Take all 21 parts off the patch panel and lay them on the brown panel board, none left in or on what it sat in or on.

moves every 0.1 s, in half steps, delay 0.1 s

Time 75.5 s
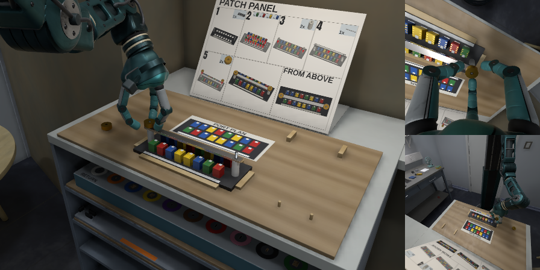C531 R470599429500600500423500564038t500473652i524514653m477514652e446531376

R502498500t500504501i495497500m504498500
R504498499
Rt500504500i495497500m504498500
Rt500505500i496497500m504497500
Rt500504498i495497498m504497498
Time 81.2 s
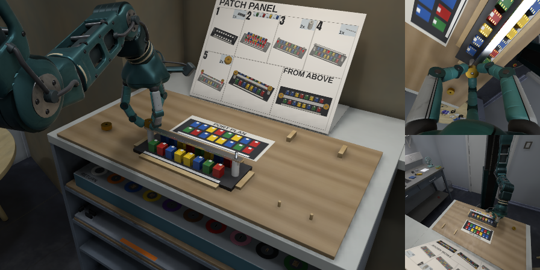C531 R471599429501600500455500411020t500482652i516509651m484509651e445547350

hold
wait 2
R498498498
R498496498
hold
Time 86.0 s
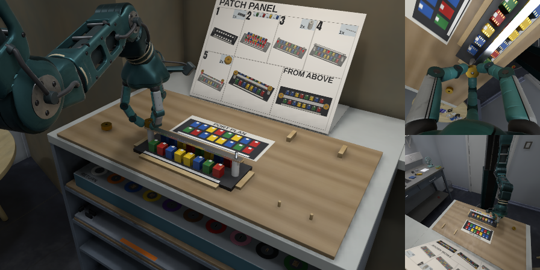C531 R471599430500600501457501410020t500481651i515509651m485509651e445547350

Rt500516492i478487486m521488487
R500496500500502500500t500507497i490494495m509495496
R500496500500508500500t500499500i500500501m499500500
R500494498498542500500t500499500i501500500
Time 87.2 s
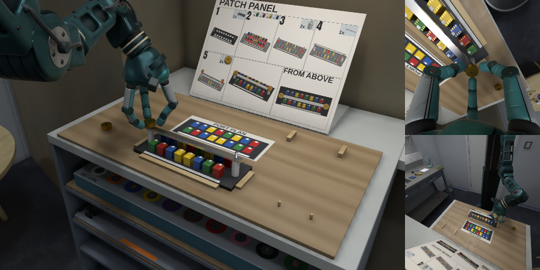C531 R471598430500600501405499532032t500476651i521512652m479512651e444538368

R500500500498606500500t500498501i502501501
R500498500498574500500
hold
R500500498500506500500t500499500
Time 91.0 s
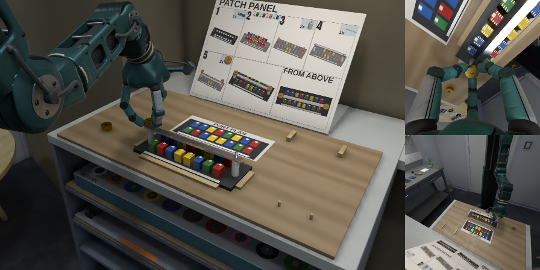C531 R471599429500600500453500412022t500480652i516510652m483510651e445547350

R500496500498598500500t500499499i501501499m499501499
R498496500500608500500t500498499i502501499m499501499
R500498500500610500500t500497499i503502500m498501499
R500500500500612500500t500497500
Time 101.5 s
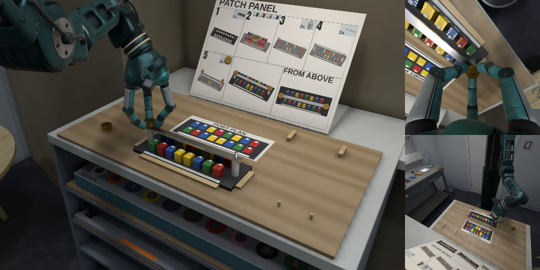C531 R471599429499600500403499524021t500482652i516509652m484509652e444535371

R498500498500386500500t500512495i485491492m514492493
R500500498500388500500m513492493
R500500498502390500500
R500500498502392500500t500511495i486492493m512493494
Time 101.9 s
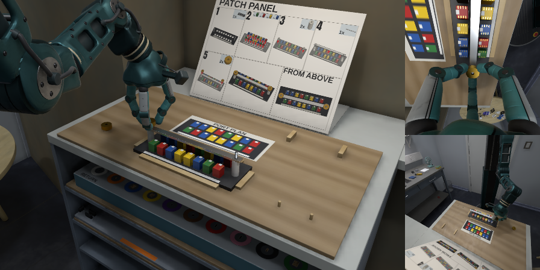C531 R471599430500600499417500444020t500482652i516509652m484509652e443544357

R500500498502410500500t500509496i488492494m511494495
R500500500502450502500i488493494m510494495
Ri489493494
Rt500508497m509495496
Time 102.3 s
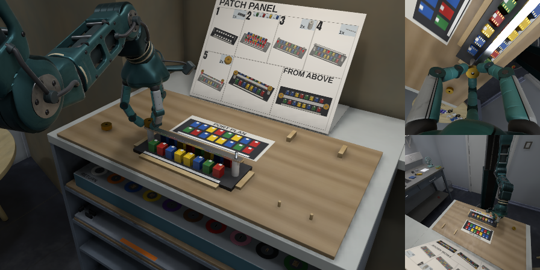C531 R471599430501600500456501410021t500482652i516509652m483510652e445547350

Ri490493495
Ri490493495
Rt500507497i491494495m508496496
R500500498i491494496m507496497
R499500496t500506497i492494496
Ri492495496m506497497
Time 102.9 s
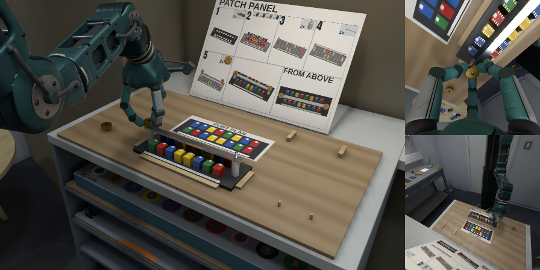C531 R471599429500600501456501410021t500481652i516509652m483510652e445547350

hold
Rt500507497i491494496m508496497
Ri492494496m507496497
R500500498500502500500t500503499i497498499m503498499
R500498498500508500500t500499500i501500500m499500500
R500496498498540500500i501501500
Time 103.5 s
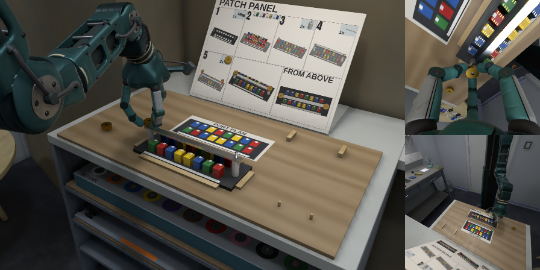C531 R471599429500600501455501411022t500480652i516509652m483510652e445547350

R500496498498582500500t500498500i502501500m498501500
R498496498500604500500i502501500m498501500
R498498500500610500500t500496500i505503500m496502500
R500498502500612500500t500495500i505503500m496502500
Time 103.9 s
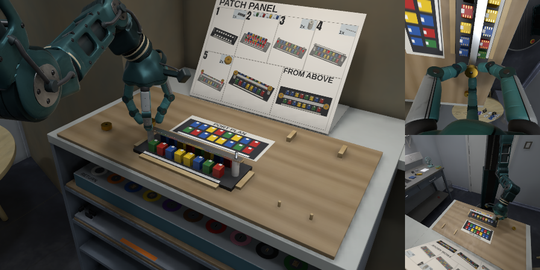C531 R471598429499600500412500452027t500477653i518511652m481511652e443545354

R501498504500610500500
R501500504498610500500m498501500
R500500502498610500500i501501500
R500498500498610500500
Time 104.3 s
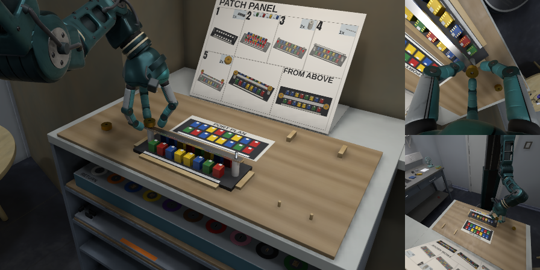C531 R471598429500600501405499532037t500473653i523513652m477513652e444538367

R500498500498608500500
R500498500498574500500
R502498500500530500500
hold
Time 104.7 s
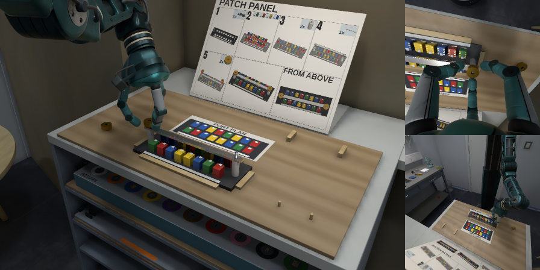C531 R471598429500600500443500582037t500473653i523513652m477513652e448527380

hold
R498504500t500503500i499499500m501499500
R498506502t500506500i496498500m504498500
R498504502
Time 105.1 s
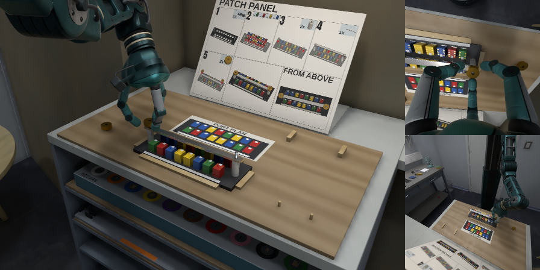C531 R471598429500600500443500582035t500474653i523513652m477513652e448527380

Rt500505500i496498500m504498500
Ri496498500m504498500
R500500500500492500500t500508497i491495496m509495496
R500500500500454500500t500514493i483490491m517490491
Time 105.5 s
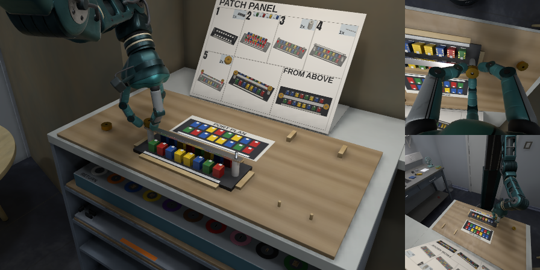C531 R471599429500600500443500582025t500480653i518510652m482511653e448526380

R498500500500412500500t500510495i488493494m512493493
R498500500500392500500i490494495m511494495
R498500498502388500500t500511495i488493494m512493494
R498500498502388500500t500513494i486492492m515491492
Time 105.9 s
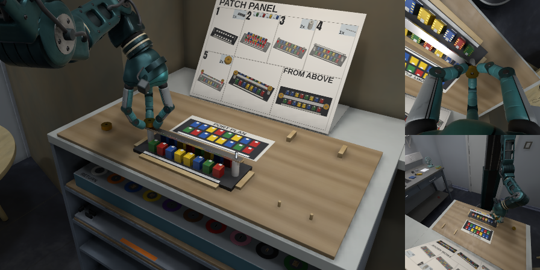C531 R471599429499600500405499532021t500482652i516509651m483510651e444535372

R498500498502388498500t500514493i485491491m516491491
R498500498502388500500i486492492
R498500498500388500500t500514494m515491492
R498500498502390500500
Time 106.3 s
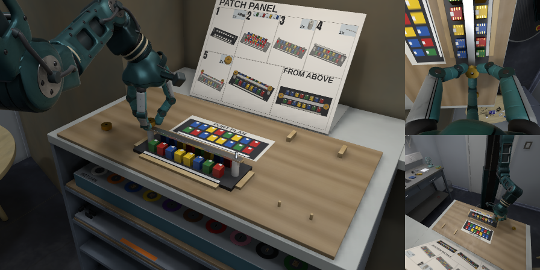C531 R471599429500600499413499451020t500482652i516509651m484509651e443544358

R498498498502396500500
R498498500502432502500
R498500500502474502500t500513494i487492493m514491493
Rt500511495i490493495m511493494
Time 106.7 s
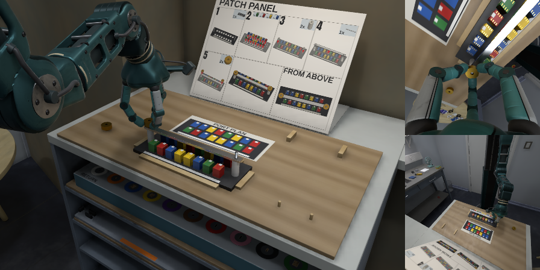C531 R471599429500600500456500410020t500482652i516509651m484509651e444547350

Rt500508496i493495496m508495496
Rt500506497i494496497m506496497
R498498500500502500500t500503499i497498499m502498499
R498496498500510500500t500500501i499500500m499500500
R498496498498546502500t500499500i501500500
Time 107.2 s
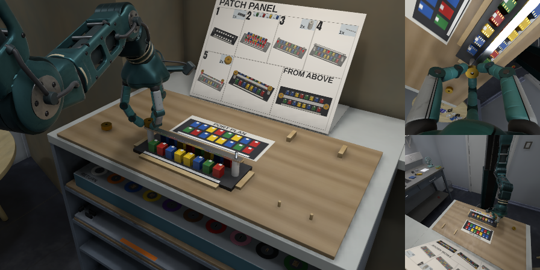C531 R471599429500600501456501410022t500481652i517510652m483510652e445547350

R498496498498586502500t500499499i501501499m499501499
R500496500500606500500t500499499i502501500m498501500
R500498500500610498500t500496499i505503500m495503500
R500498500500610500500t500495499i505503501m495503501
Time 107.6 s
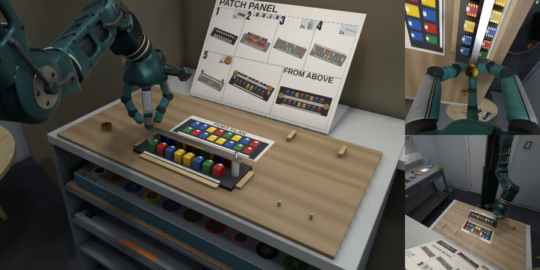C531 R471598429499600500416500445026t500477653i518510651m482510651e443545355

R500498502500610500500t500496500
R500500502498610500500
R500500502498612500500i502501500
R500500502498610500500
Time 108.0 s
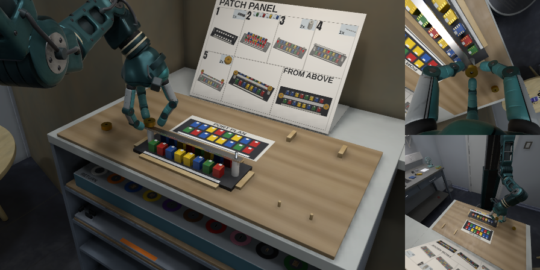C531 R471598429500600501403500524036t500473652i522513652m477513652e443538368

R500498502498604500500
R500498500500568500500
R502498500500528500500
hold
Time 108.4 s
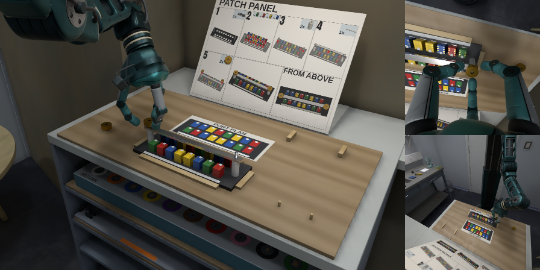C531 R471598429501600500441500581037t500473652i524514652m477513652e448527380

hold
R498504500t500502500i499499500m501499500
R500508500t500505500i497498500m504498500
Rt500505500
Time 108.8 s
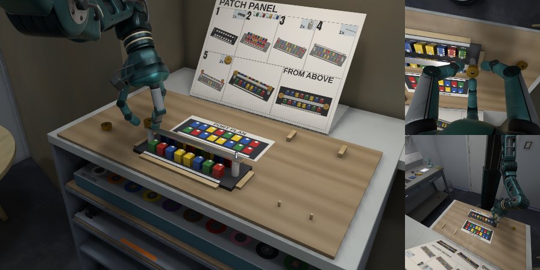C531 R471598429500600500443500582037t500473652i524514652m477513652e448526380

Rt500505500i497498500m504498500
Rt500504500i497498500m504498500
R500500500500492500500i497498500
R498500500500454500500i497498500m500500501
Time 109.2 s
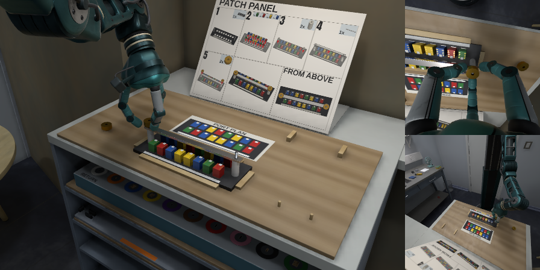C531 R471599429500600500443500582027t500480652i520512652m481511652e448526380

R498500500500412502500t500504498i496498498m505497497
R498500500500392500500t500510496i490494495m512493494
R498500498502388498500t500515493i485491491m519489489
R500500498502386498500t500515493i484491491m519489489
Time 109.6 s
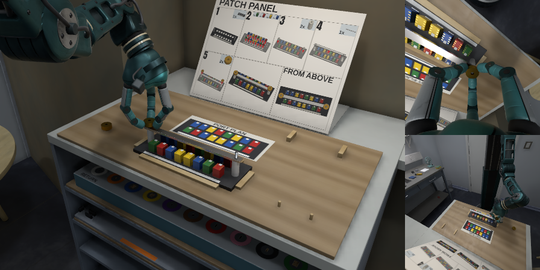C531 R471599429499600500409499542022t500481652i517510651m483510652e444534372

R500500498500386500500
R500498498500388500500i486492492m517490490
R500498498502388500500t500514493i487492493m516491491
R500500498502390500500i487492493
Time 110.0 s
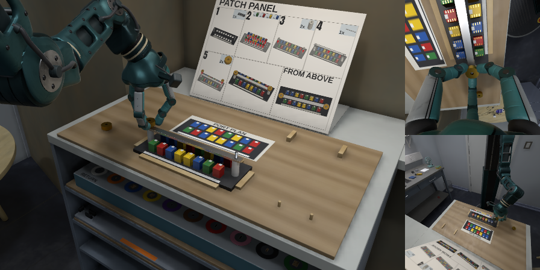C531 R471599429500600499408499460020t500481652i515509650m484509652e443543358

R500498498502396500500i488493493
R500498500502432500500
R500498500502474502500i487492493
Rt500512494i490493494m513492492
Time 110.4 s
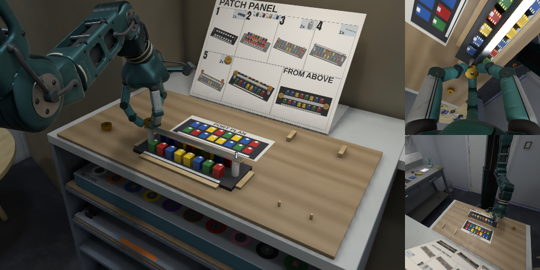C531 R471599429501600499455500411020t500481652i516509651m484509652e444546351

Rt500510495i492495496m511493494
Ri492495496
Rt500511495i491494495m512493494
Ri490493495m513492493
R500496498i490493495m513492493
Ri490493495m513492493
Rt500513494i490493494m514491492
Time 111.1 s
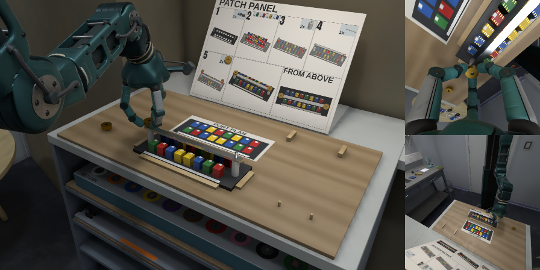C531 R471599429500600500456500410021t500481652i516509651m484509652e445547350

Rt500512495i491494495m512492493
Rt500511495i491494495
Rt500506498i495496498m507496497
R500494498500504500500t500501500i499500500m501500500
R498494498500526500500t500499500i501500500m499500500
R498494498500566500500t500499499i501501499m499501499
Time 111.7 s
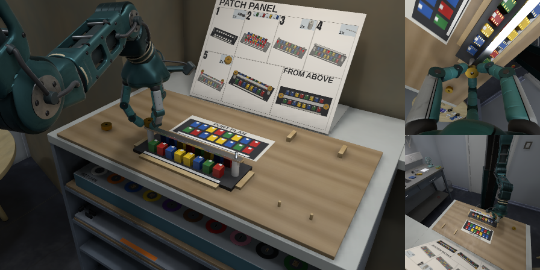C531 R471598429500600500455500411022t500480653i516509651m483510652e445547350

R500494498500598500500t500499499i502501499m498501499
R500496500500608500500t500499499i503501500m498501500
R498498502500610500500t500495499i505503501m495503500
R498500502498610500500t500495500
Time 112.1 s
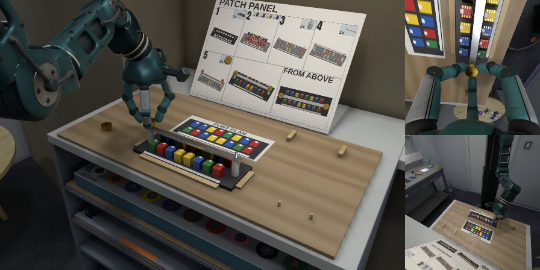C531 R471597429500600501411500454027t500478652i518510651m481511652e443544356

R500500502498610500500i504502501m496502500
R500500502498612500500m498501501
R500500500498612500500i502501501
R500500500500610500500
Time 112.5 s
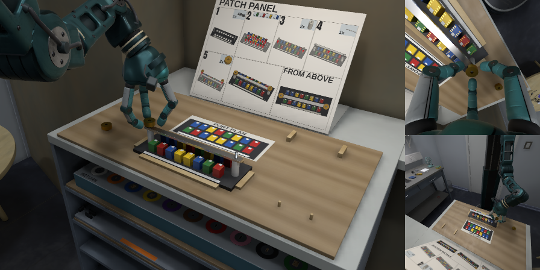C531 R471598429500600501406500534037t500473652i523513652m477513652e444536370

R500498500500588500500
R502498500498546500500
hold
hold
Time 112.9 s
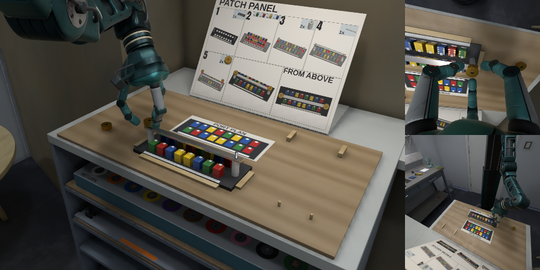C531 R471597429501600500443500582038t500473652i523514652m476514653e448527380

hold
hold
hold
R500502502
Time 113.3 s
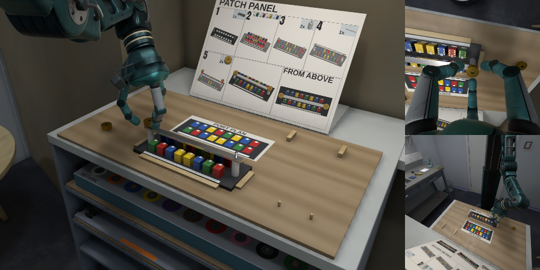C531 R471597429500600500443500582038t500473652i523514652m476514653e448527380

hold
hold
hold
R498504500t500504500i496498500m505497500
R500506500
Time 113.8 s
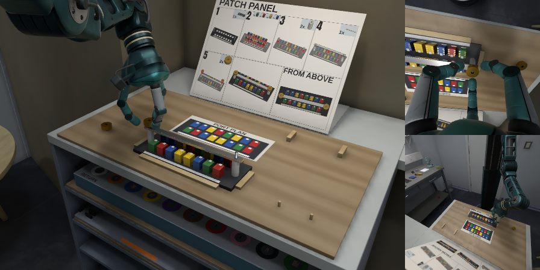C531 R471598429500600500443500582038t500473652i523514652m476514653e448526381

R500504500t500504500i496498500m505497500
Rt500504500i496498500m504498500
Rt500504500i496498500
R500500500500494500500t500503499i495497498m505497498
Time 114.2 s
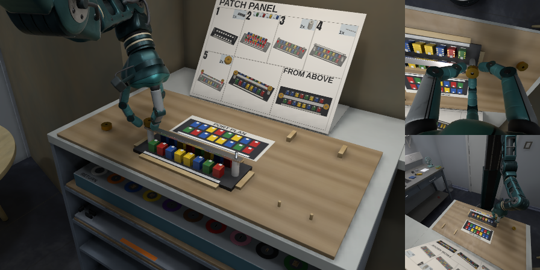C531 R471599429500600500443500582026t500479652i519511652m482510653e448526381

R500500500500454500500t500509496i487492493m515492492
R500500500502412500500t500512494i484491491m518490490
R500500500502392500500t500511495i486492492m515491492
R498500500500388500500t500513494i484490491m518490490
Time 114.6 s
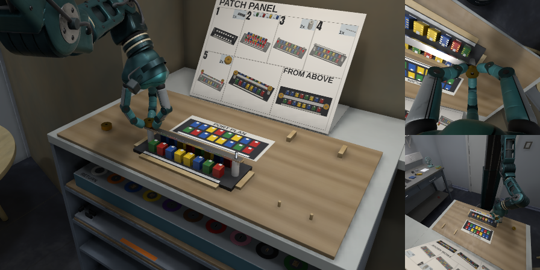C531 R471599429500600501414499550021t500481651i516509651m484509652e445532375

R498498500500388498500t500515492i481489488m521488487
R500500500500388500500t500517491i479488486m523487485
R500500500502388500500
R498498498502390500500i479487486
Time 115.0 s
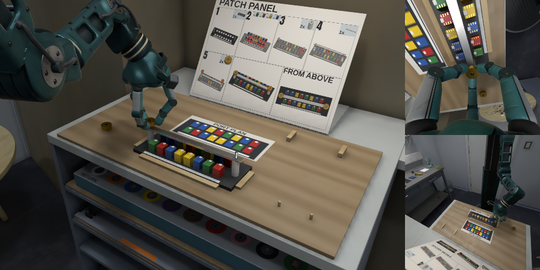C531 R471599429499600499405499470020t500482651i515509651m484509652e443542361

R498498498502392500500t500518491i478487485m524486484
R498498500502398500500i477487485m525485483
R498498500502434500500
R498498500502474500500
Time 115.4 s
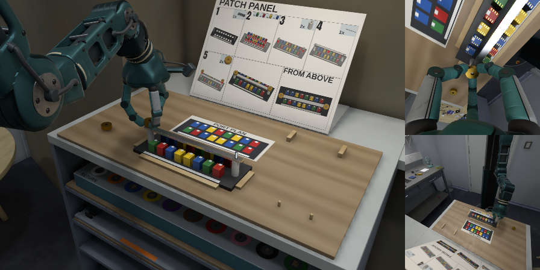C531 R471599429500600500452500412020t500482651i515509651m484509652e444546351

Rm524485484
hold
Rt500514493i482489489m520488488
R498496500498502500500t500505497i493496496m508495496
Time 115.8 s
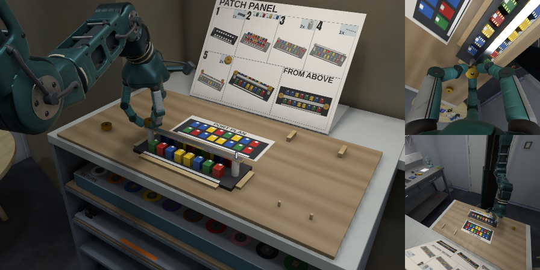C531 R471599429500600501457501410020t500482651i515509651m484509652e445547350

R498496500498510500500t500499500i501500500m499500500
R498494498500546500500t500499500
R498494498500586500500t500499500i501500500m499501500
R498496500500608500500t500498500i501501500m499501500
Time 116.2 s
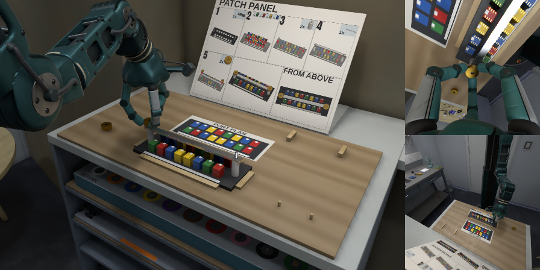C531 R471598429500600500437500422024t500479651i517510651m483510652e444546351

R500498500498612500500t500496500i504502500m495503500
R502500500498612500500t500494500i505503500m495503500
R502500500498610500500t500494501i504502501
R500500500498610500500t500498501i503502501m497502500
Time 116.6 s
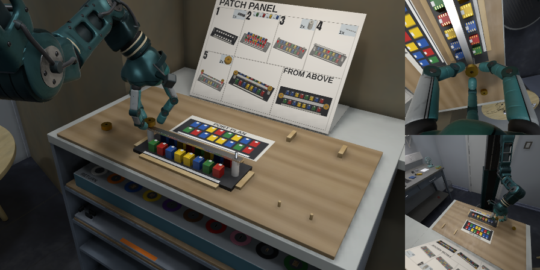C531 R471598429499600501400499494034t500474652i521512651m479512652e443542361

R500500500498610500500
R500498502498610500500
R500498500498606498500
R502498500498570498500
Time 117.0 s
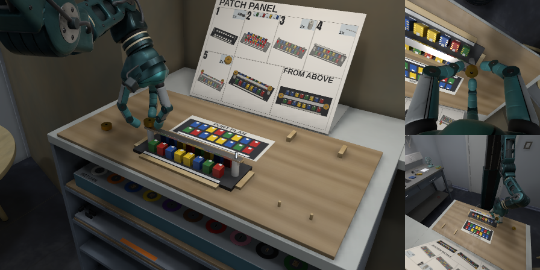C531 R470598429500600501427499568038t500473652i523513652m476514652e446532375

R504498499500526500500
hold
R498500498
hold
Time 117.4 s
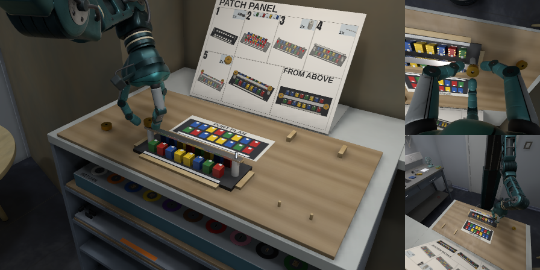C531 R471597429500600500443500582038t500473652i523513652m476514652e448527380

hold
R500506502t500505500i496498500m503498500
R500508500
R500506500t500505500i496498500m503498500
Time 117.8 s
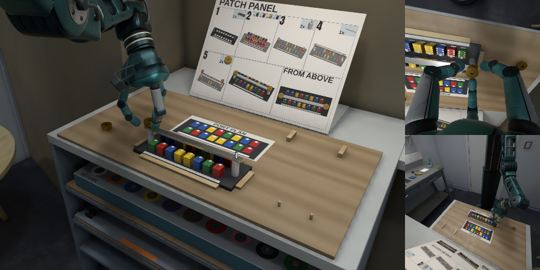C531 R471598429500600500443500582034t500475652i522513652m477513652e448527380

Rt500505500i496498500m504498500
Ri496498500
R500500500500492500500t500502500m504498500
R500500500500454500500t500503498i496498498m503498498
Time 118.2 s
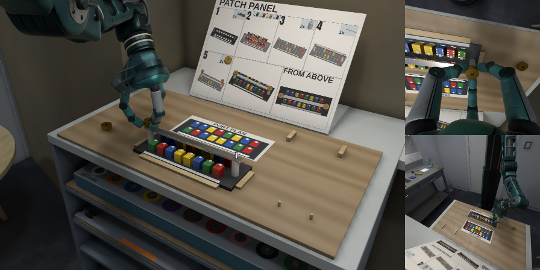C531 R471599429500600500442500582025t500480653i517510652m481511652e448526381

R500500500500412500500t500508496i491495495m509495495
R500500500500392500500t500511495i487492493m512493494
R500498500502388498500t500513494i485491492m514492493
R500498500502388498500t500517492i481489488m518490490
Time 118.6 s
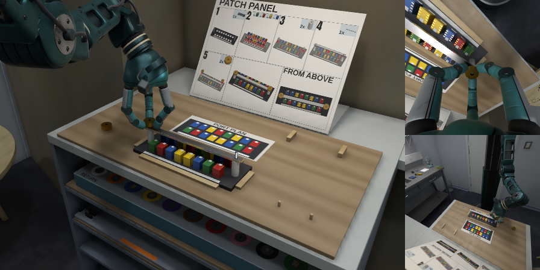C531 R471599429499600500405499531021t500481652i516509651m484510651e444535372

R500498500500388500500t500518491i481488488
R500498500500390500500i482489488
R500498498502390500500t500516492i482489489m516490491
R500498498502390500500i483489489m515491491
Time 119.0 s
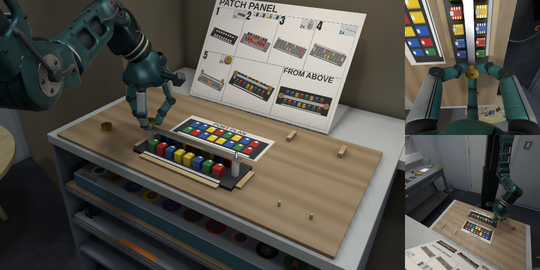C531 R471599429499600499413499451020t500481652i515509651m484509651e443543358

R500498500502398500500i484490490
R500498500502434500500
R500498500502474500500
Rt500514494i486491492m512492494
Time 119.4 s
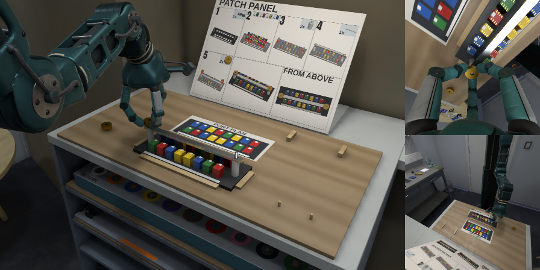C531 R471599429500600500456500410020t500481652i515509651m484509651e445547350

Rt500511495i490492494m509494495
Rt500509496i492494495m507495496
R498498500500502500500t500503499i497497499m503498499
R498496500500510500500t500499500i499500500m500500499
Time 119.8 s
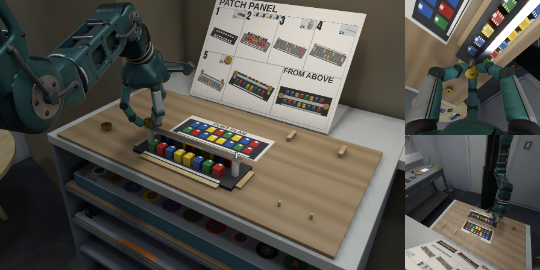C531 R471599429500600500456500410021t500481652i516509651m483510651e445547350

R498494500500546500500i501500500m499500500
R498494500498586500500t500499499i501501499m499501499
R498496500498606500500t500498499i502501499m499501500
R500500500500610500500t500496499i505503499m496502500
